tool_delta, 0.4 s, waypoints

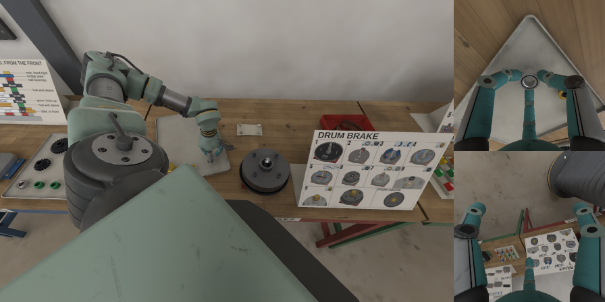R 523 221 -147, 0 100 0, -67 0 74, 142, tips 0 -82 147, 71 41 147, -71 41 147. L -66 639 439, 0 100 0, -1 0 -100, 29, tips 0 23 146, 20 -11 146, -19 -11 146. Base. Head 48 54. Camera 681, 0 81 59, 100 0 0

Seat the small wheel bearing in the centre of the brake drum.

R500500500i500500500m500500500 L529512426500500500485t500489495i487508493m513508493
